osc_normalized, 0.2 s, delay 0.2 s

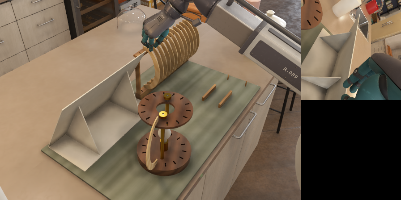R 701 -80 1240, 29 -26 -92, 57 82 -4, 10, tips 15 35 121, 24 60 122, 6 60 123, -8 31 78, -18 32 70. Base. Camera 358 812 1776, 28 -72 -64, -93 -36 -1

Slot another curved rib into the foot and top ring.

[0.111, -0.201, -0.086, 0.036, -0.005, 0.191, 0.78, 0.000, 0.000, 0.000, 0.000, 0.000, 0.000, 0.000, 0.000, 0.000, 0.000, 0.000, 0.000, 0.000, 0.000, 0.000, 0.000, 0.000, 0.000]
